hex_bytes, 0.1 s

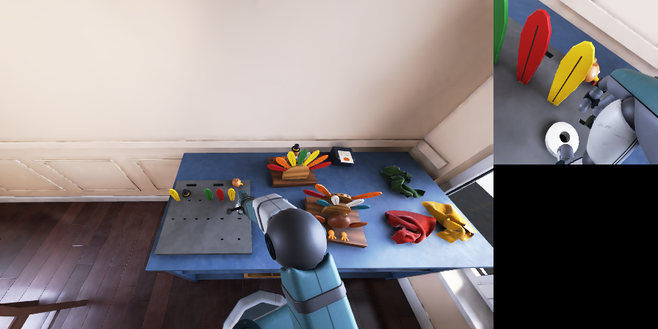R -40 790 390, -21 98 -1, -3 0 100, 32, tips 15 14 109, 16 79 110, 6 44 74. Base. Head 70 50. Camera 855, 0 77 64, 100 0 0

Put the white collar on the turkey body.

7DD800882800800800A8D800800800800800800800800800800800800800800
